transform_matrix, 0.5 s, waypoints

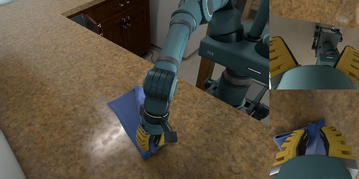R 778 29 40, 28 8 -96, 93 -27 25, 26. L 476 278 227, 0 0 -100, 0 -100 0, 87. Camera 974 227 550, -44 -55 -71, -72 69 -9
right matrix: 0.235 0.930 0.284 0.778 0.961 -0.267 0.077 0.029 0.147 0.254 -0.956 0.040; gripper: 0.026
left matrix: 1.000 -0.001 -0.001 0.476 -0.001 -1.000 0.000 0.278 -0.001 0.000 -1.000 0.227; gripper: 0.087

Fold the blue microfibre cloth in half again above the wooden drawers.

right matrix: 0.543 0.817 0.194 0.704 0.834 -0.551 -0.013 -0.023 0.096 0.169 -0.981 0.086; gripper: 0.032
left matrix: 1.000 -0.001 0.000 0.475 -0.001 -1.000 0.000 0.278 0.000 0.000 -1.000 0.228
